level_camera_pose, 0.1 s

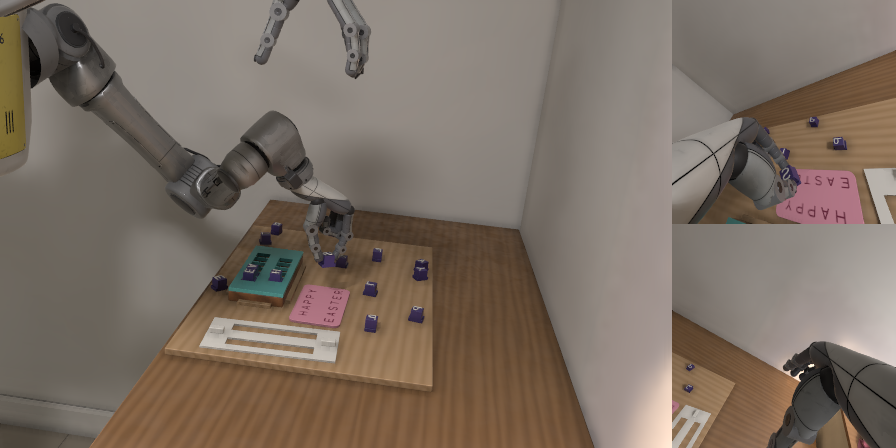R -25 110 930, 0 100 0, 96 0 -27, 104, tips 9 -10 133, 25 112 135, 7 113 135, -11 113 131. L 25 475 1193, 1 100 -1, -91 0 -42, 6, tips 16 -35 134, 17 -67 135, 7 -48 68, -11 -47 60. Base. Camera 1431, 3 33 94, 100 -9 0
R494527483500600500596500473104t500500500i500500500m500500500r500500500 L506619548501600499409500458006t500500500i500500500m500500500r500500500 B500500500

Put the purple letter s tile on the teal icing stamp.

L498619554500600500406500466000t501490497i501510497r500501500
